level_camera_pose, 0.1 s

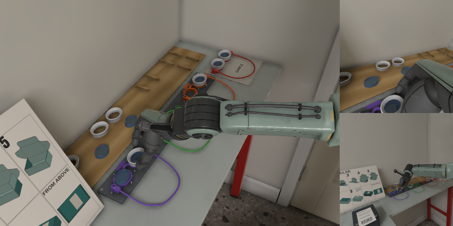R -80 637 576, -43 90 -11, -23 1 97, 37, tips 20 17 149, 20 95 150, 8 52 89, -13 48 80. Base. Camera 1428, 0 66 75, 100 0 0
R480659394457590489477501597037t500500500i500500500m500500500r500500500 B500500500

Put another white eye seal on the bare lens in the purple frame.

R476655393458590488474501597037t500501500i500499500
